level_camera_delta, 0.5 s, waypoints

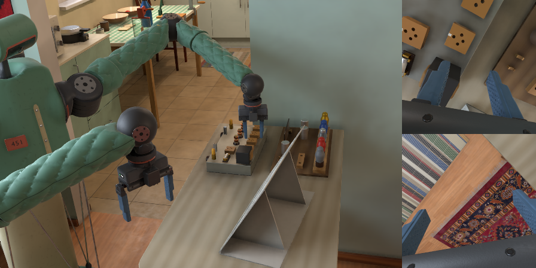R -174 643 944, 0 100 0, 79 0 62, 110. L 143 845 1681, 0 100 0, 100 0 -6, 50. Base. Camera 972, -3 44 90, 100 8 0

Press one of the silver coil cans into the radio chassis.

R499500500500500500500 L632538545500469500500 B500500500
